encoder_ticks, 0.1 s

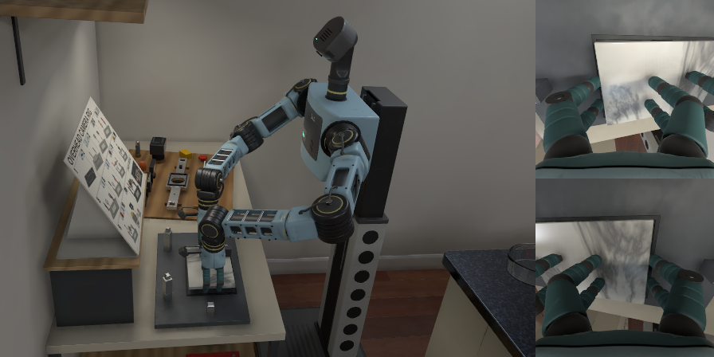R joints 58 -13 -75 56 -123 78 -25, 446 169 52, 0 22 -98, -1 -98 -22, 58, tips 19 -38 131, 19 37 131, -19 38 131, -19 -38 131. L joints 58 69 -78 99 -92 69 -62, 444 309 55, -1 -22 -98, 1 -98 22, 59, tips 19 38 131, 19 -37 131, -19 -37 131, -19 38 131. Torso joints 731. Base. Camera 561 1454 978, -19 -87 -46, -98 17 9
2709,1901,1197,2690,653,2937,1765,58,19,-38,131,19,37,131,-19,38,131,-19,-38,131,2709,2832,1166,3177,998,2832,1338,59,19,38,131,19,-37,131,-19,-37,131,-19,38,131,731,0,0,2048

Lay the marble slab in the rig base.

2705,1896,1196,2691,654,2927,1769,44,19,-38,131,19,12,126,-19,9,125,-19,-38,131,2703,2825,1166,3173,1011,2820,1323,44,19,39,131,19,-8,125,-19,-9,126,-19,38,131,731,0,0,2048
